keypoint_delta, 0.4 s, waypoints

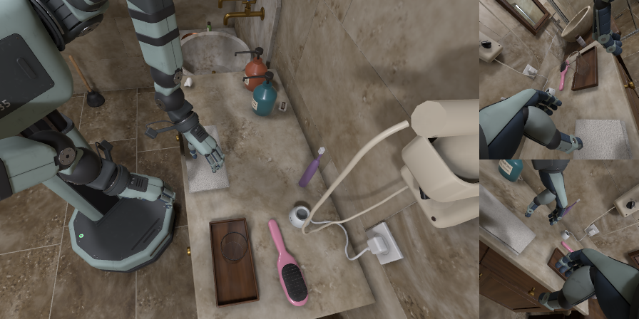R -169 594 252, 3 100 0, 100 -3 2, 50, tips 12 8 105, 18 71 106, 4 71 105, -10 71 102. L -58 607 370, 6 100 -6, -81 9 58, 64, tips 13 -2 105, 18 -78 105, 4 -79 105, -11 -77 102. Camera 737, 6 84 53, 100 -7 0

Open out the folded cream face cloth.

R533539556495500491503500511t500500500i500500500m500500500r500500500 L468534577500498495497502515t500497500i500504500m500504500r500503500
